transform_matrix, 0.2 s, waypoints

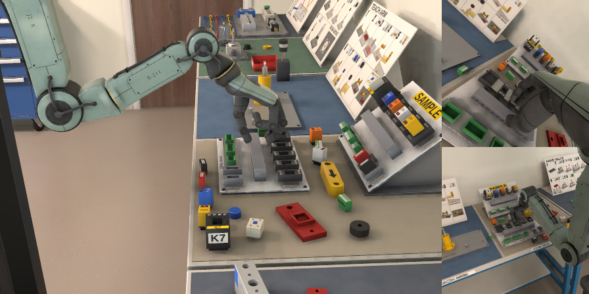R 554 108 68, 2 -6 -100, 98 19 1, 32, tips 19 31 148, 31 82 150, 8 82 150, -13 49 79. Base. Camera 603 -1085 595, -11 90 -42, 99 11 -3
matrix: -0.185 0.982 0.021 0.554 0.981 0.186 -0.061 0.108 -0.064 0.010 -0.998 0.068; gripper: 0.032; thumb: 0.019 0.031 0.148; index: 0.031 0.082 0.150; middle: 0.008 0.082 0.150; ring: -0.013 0.049 0.079
base: 0.000 0.000 0.000

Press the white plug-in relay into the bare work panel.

matrix: -0.345 0.938 0.003 0.584 0.938 0.345 0.000 0.110 -0.001 0.002 -1.000 0.079; gripper: 0.033; thumb: 0.019 0.030 0.148; index: 0.031 0.083 0.150; middle: 0.009 0.082 0.150; ring: -0.013 0.049 0.080
